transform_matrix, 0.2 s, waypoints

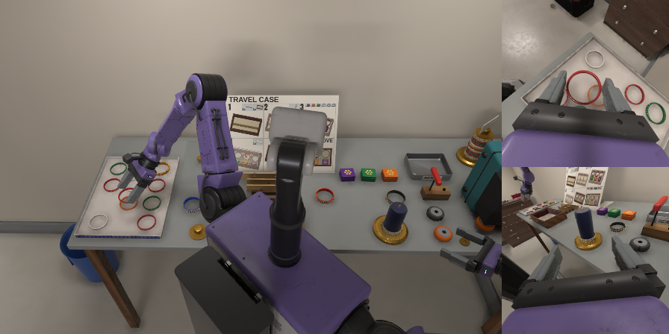R 583 -179 877, -8 98 -21, 100 8 0, 94. L -56 643 878, -72 9 -68, 12 99 0, 68. Base. Camera -271 -296 1858, 44 55 -71, 76 -65 -2
right matrix: -0.017 0.997 -0.081 0.583 0.206 0.082 0.975 -0.179 0.978 0.000 -0.207 0.877; gripper: 0.094
left matrix: -0.680 0.124 -0.723 -0.056 0.084 0.992 0.091 0.643 0.729 0.001 -0.685 0.878; gripper: 0.068
base: 0.000 0.000 0.000

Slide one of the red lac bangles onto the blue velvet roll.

right matrix: -0.021 0.996 -0.087 0.584 0.211 0.090 0.973 -0.179 0.977 0.002 -0.212 0.877
left matrix: -0.676 0.155 -0.720 0.007 0.106 0.988 0.112 0.652 0.729 -0.001 -0.684 0.895; gripper: 0.066
base: 0.001 0.000 0.001
